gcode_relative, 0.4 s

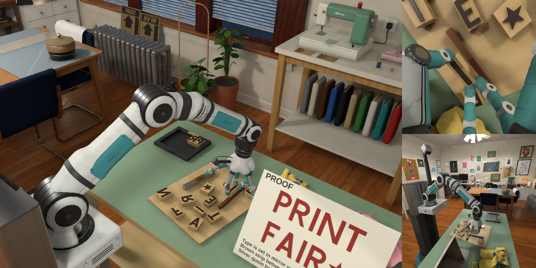R 645 -177 76, -12 7 -99, 99 -2 -12, 36, tips 0 -47 147, 111 -36 129, 8 14 148, -8 14 148, -111 -36 129. Base. Camera -293 -750 1044, 65 52 -56, 63 -78 1

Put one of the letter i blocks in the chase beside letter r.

G91 G1 X40.0 Y78.5 Z-1.1 A0.0 B-5.9 C42.2 S21.4
